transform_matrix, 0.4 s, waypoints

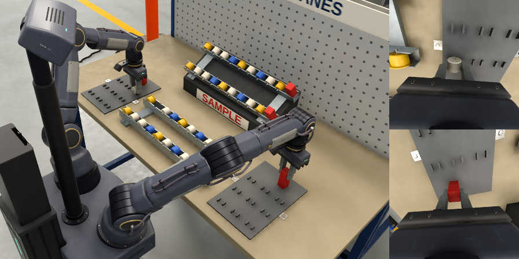R 554 -401 70, 0 0 -100, 12 99 0, 27. L 483 360 32, 0 0 -100, -1 100 0, 31. Base. Camera -319 -851 1025, 53 55 -65, 74 -67 4
right matrix: -0.993 0.119 -0.002 0.554 0.119 0.993 0.000 -0.401 0.002 0.000 -1.000 0.070; gripper: 0.027
left matrix: -1.000 -0.011 0.000 0.483 -0.011 1.000 -0.001 0.360 0.000 -0.001 -1.000 0.032; gripper: 0.031
base: 0.000 0.000 0.000

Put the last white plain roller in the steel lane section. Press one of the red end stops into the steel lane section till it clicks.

right matrix: -0.993 0.119 -0.001 0.555 0.119 0.993 0.000 -0.402 0.002 0.000 -1.000 0.093; gripper: 0.000
left matrix: -1.000 -0.010 0.001 0.483 -0.010 1.000 -0.002 0.352 -0.001 -0.002 -1.000 0.067; gripper: 0.000
